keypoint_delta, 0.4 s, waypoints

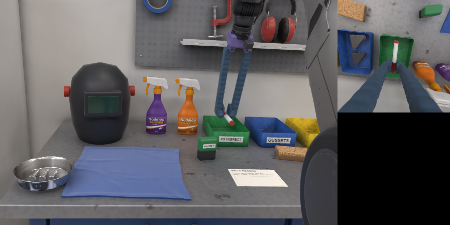R 240 326 1189, -2 96 27, -100 0 -7, 15. Camera 435, 1 28 96, 100 -5 0

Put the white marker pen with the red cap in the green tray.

R500517504485500500515500502
